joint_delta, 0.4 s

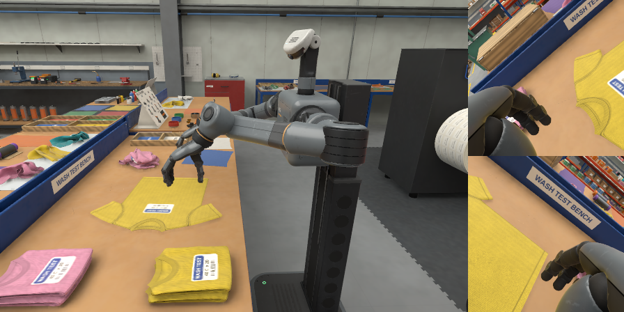R joints 24 67 -34 135 36 -83 66, 517 -208 149, 0 0 -100, 100 -8 0, 72, tips 17 4 124, 28 93 125, 6 92 124, -17 91 121. L joints 8 98 -5 142 67 -63 58, 484 263 228, -1 1 -100, -100 5 1, 74, tips 17 -1 124, 28 -92 125, 6 -91 125, -17 -91 121. Torso joints 650. Base. Camera 375 1086 606, -5 -94 -35, -100 5 1

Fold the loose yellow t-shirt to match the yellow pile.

R483496486492474520503493t500503500i500495500m500497500r500497500 L693331242465344418524489t499493500i500505500m500503500r500505500 B500500500
